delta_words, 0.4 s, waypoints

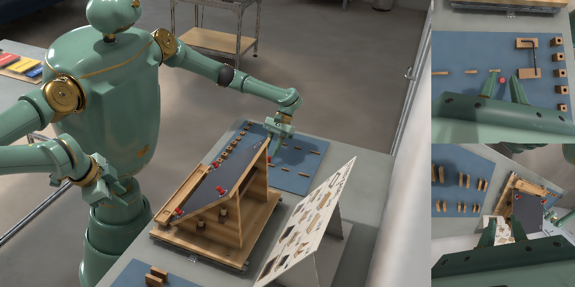R -210 723 818, 44 83 34, -22 -27 94, 32. L 231 987 1396, -32 86 -39, -77 0 64, 29. Base. Camera 1037, 1 56 83, 100 -2 0

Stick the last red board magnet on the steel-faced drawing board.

R right 0 L right 1 down 27 away 1 tipaway 0 B500500500
